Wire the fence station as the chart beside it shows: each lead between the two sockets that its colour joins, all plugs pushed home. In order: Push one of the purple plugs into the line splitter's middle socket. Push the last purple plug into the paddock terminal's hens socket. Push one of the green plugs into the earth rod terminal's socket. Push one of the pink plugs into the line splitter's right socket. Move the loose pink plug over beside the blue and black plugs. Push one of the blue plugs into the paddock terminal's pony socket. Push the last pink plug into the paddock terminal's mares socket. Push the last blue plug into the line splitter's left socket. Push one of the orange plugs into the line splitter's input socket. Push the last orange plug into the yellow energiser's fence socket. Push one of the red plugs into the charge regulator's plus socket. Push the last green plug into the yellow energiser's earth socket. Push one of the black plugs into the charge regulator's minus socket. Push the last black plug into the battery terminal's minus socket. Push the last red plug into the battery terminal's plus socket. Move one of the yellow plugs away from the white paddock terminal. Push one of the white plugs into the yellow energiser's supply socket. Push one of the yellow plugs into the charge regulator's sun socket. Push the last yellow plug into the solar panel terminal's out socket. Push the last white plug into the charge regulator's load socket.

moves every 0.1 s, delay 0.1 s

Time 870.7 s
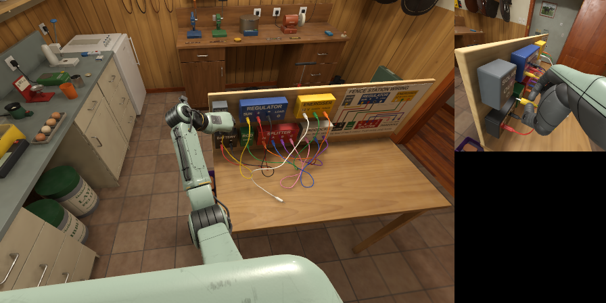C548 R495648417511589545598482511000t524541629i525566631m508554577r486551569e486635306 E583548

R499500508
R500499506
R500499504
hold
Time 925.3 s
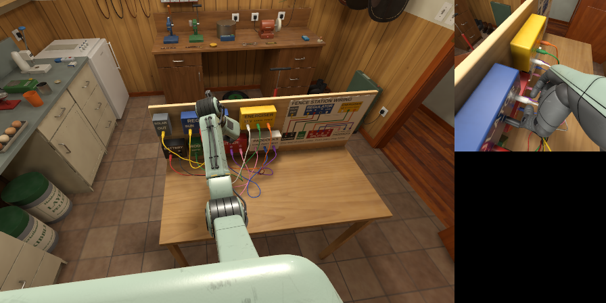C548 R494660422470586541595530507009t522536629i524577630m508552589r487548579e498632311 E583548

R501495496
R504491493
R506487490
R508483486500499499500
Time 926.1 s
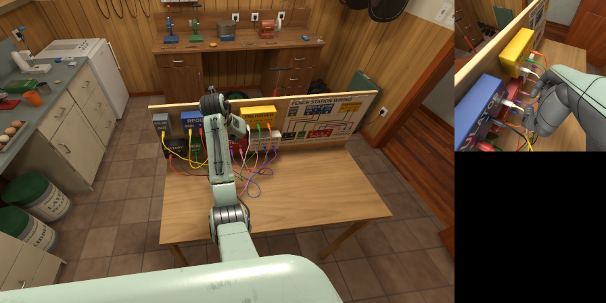C548 R499648411469586541595529511009t523536629i524577630m508552589r487548579e500636308 E583548

R512486482500494497500
R510489486500495497500
R508492489500496498500
R506494493
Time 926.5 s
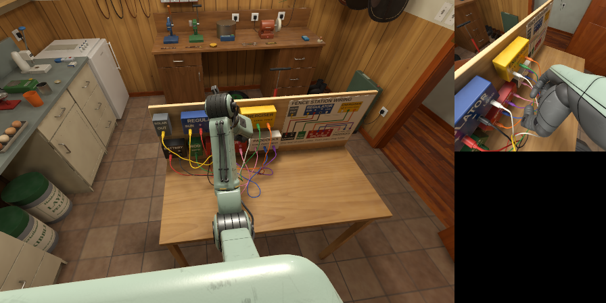C548 R504643404470587539595524519009t523536629i524577630m508552589r487548579e502640305 E583548

R503496496500499499500
hold
hold
R500500500
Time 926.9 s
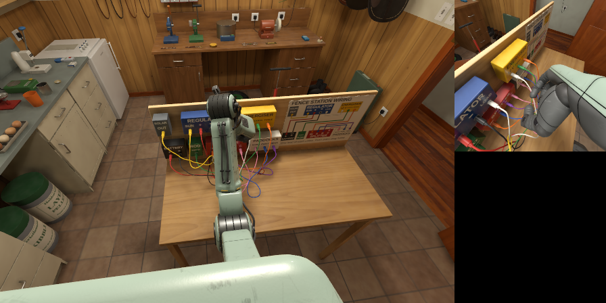C548 R505642402470587538595523520009t523536629i524577630m508552589r487548579e503641304 E583548

hold
R501500499500499500500t500498500i500501500
R503500497t500495501i499505500
R506500494500499500500t500492501i499508500
R511500489500498499500t500490501i499510500
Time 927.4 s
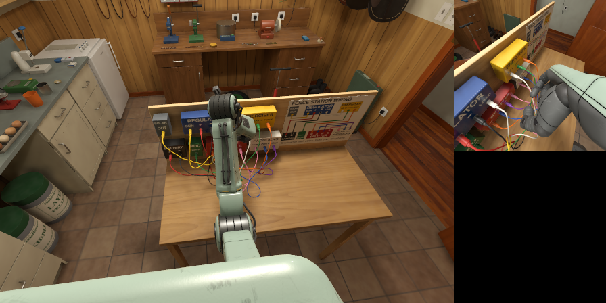C548 R506642401470587538595523521014t522533630i523580630m508552589r487548579e503641304 E583548

R516500484500497499500t499489502i498510503
R522501480500496498500t495489508i497510508
R527502476500495498500t496490513i498507512
R530503475501494497500t499492514i499507515
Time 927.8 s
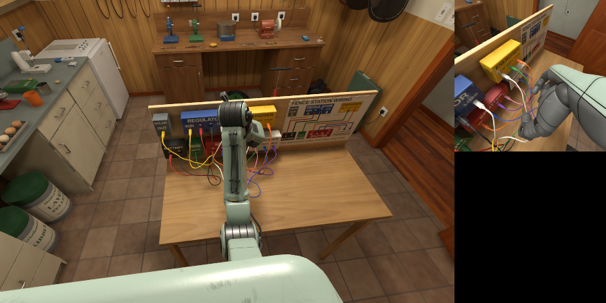C548 R514642393470588537594521526035t520519636i520594637m508552589r487548579e507645299 E583548

R531503476501494497500t503492510i500510511
R532504477500494497500t503489505i500508505
R533505479500494497500t501489502i500511501
R534506480500494497500t502489501i500512500
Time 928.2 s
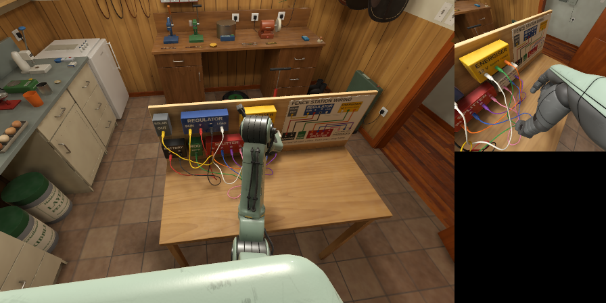C548 R527644382471589535592516535053t521506648i520605650m508552589r487548579e514651291 E583548

R534507481500494497500t502488500i500512500
R535507482500494497500t498490499i500510499
R535507484501493497500t497490498i500508498
R536509485501493497500
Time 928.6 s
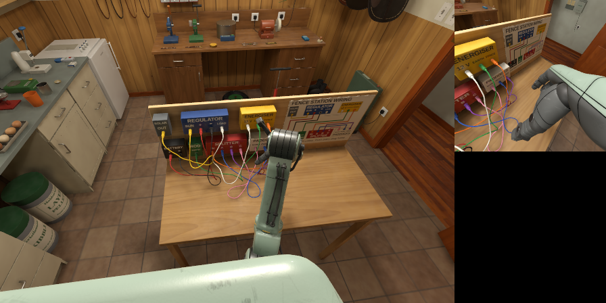C548 R542647374471590532589512544075t521492648i520621649m508552589r487548579e522655283 E583548

R536511486501493496500i500503499
R536513488501493496500
R536514490500494497500
R535516490500494497500
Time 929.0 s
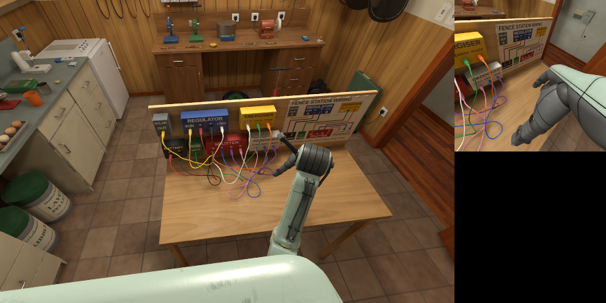C548 R558652367473591530584507554082t520487647i519625648m508552589r487548579e528658276 E583548

R534517491501494496500
R534518492501494496500
R532518493501494497500
R530517495501494497500
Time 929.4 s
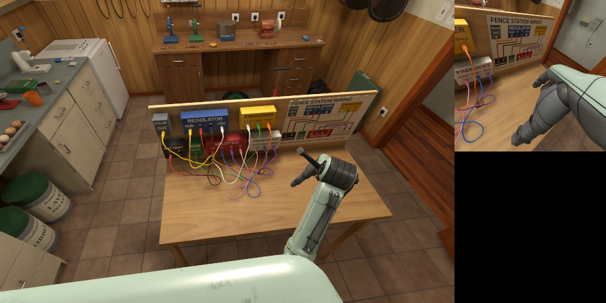C548 R574660363474592528578503563082t519487647i519625648m508552589r487548579e533659270 E583548

R528516496501495497500
R523514497501496497500
R517511499501497498500
R512507499501498499500
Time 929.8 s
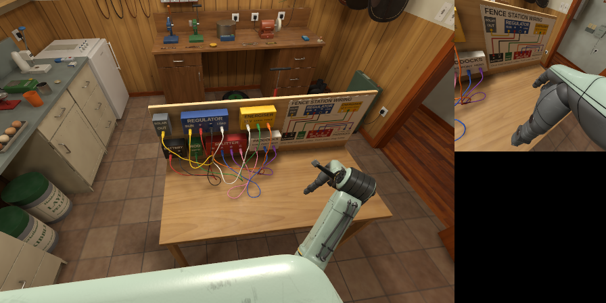C548 R585667361475593527573500569082t519487647i519625648m508552589r487548579e537660267 E583548

R507503500500499499500
R503501500500500499500
hold
R500500499
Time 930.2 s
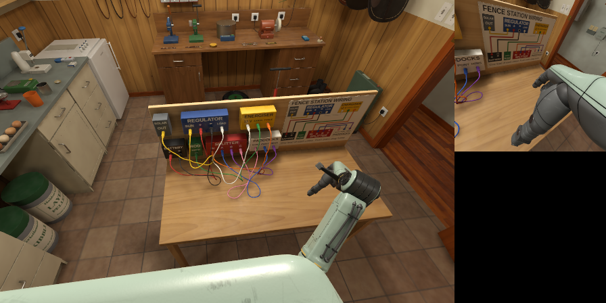C548 R588668361476593527572499570082t519487647i519625648m508552589r487548579e538659266 E583548

hold
hold
hold
hold
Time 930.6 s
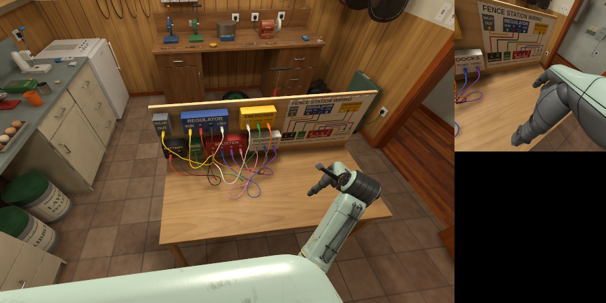C548 R588668361476593527572498570082t519487647i519625648m508552589r487548579e538660266 E583548

hold
hold
hold
hold
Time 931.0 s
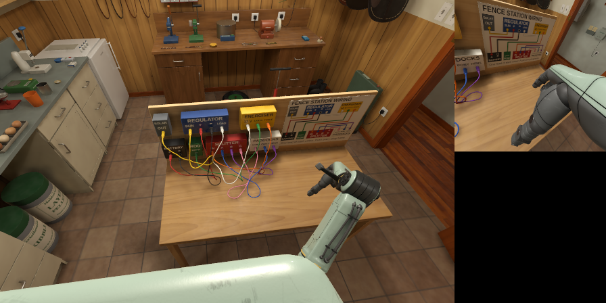C548 R588668361476593527572498570082t519487647i519625648m508552589r487548579e538660266 E583548

hold
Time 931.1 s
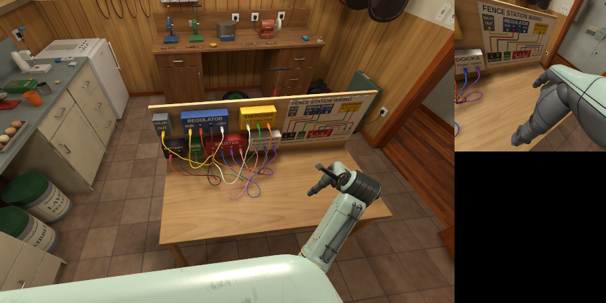C548 R588668361476593527572498570082t519487647i519625648m508552589r487548579e538660266 E583548

hold
hold
hold
hold
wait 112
done
